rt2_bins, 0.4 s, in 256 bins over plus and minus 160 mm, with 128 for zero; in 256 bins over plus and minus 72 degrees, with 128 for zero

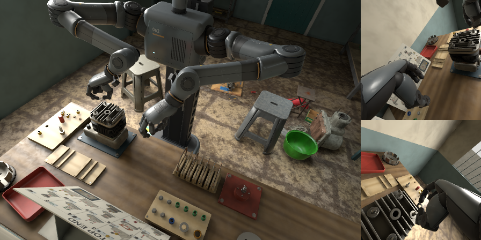R 441 -155 204, 1 -2 -100, 35 -94 2, 4, tips 16 31 108, 25 59 109, 6 45 64, -14 43 56. L 505 145 243, 0 0 -100, -83 56 0, 47, tips 17 -15 124, 26 -78 125, 6 -78 125, -13 -40 66. Base. Camera 947 399 832, -65 -24 -72, -43 90 9

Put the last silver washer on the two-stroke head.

0 123 137 123 128 128 128 254 128 128 128 128 128 128 128 128 128 128 128 128 128 128 128 128 128 128 129 128 128 128 128 128 128 128 128 128 128 128 128 128 128 128
